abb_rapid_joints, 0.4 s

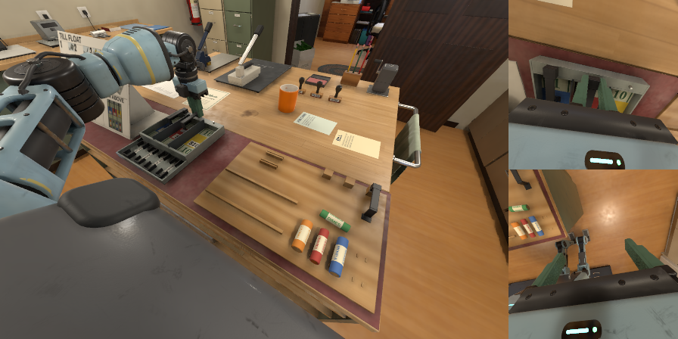R joints 25 127 37 126 137 -90 49, 322 -288 257, 0 0 -100, 0 -100 0, 110. L joints 127 57 -97 60 -86 91 3, 580 534 59, 0 0 -100, 0 -100 0, 19. Torso joints 382. Base. Head 32 49. Camera 190 41 402, 56 35 -75, 52 -85 0
T_ROB_R: MoveAbsJ [25.3,126.9,36.5,125.7,137.2,-89.8,49.2], vmax, fine, tool0;
T_ROB_R: g_MoveTo 110.0;
T_ROB_L: MoveAbsJ [126.6,57.4,-97.3,59.9,-86.1,91.5,2.6], vmax, fine, tool0;
T_ROB_L: g_MoveTo 19.1;
Set_torso [381.9];
Set_base [0.0,0.0,0.0];
Set_head [31.6,48.7];

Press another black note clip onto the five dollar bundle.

T_ROB_L: MoveAbsJ [126.4,57.4,-97.3,60.0,-86.1,91.3,2.6], vmax, fine, tool0;
T_ROB_L: g_MoveTo 0.1;
Set_head [31.5,48.7];
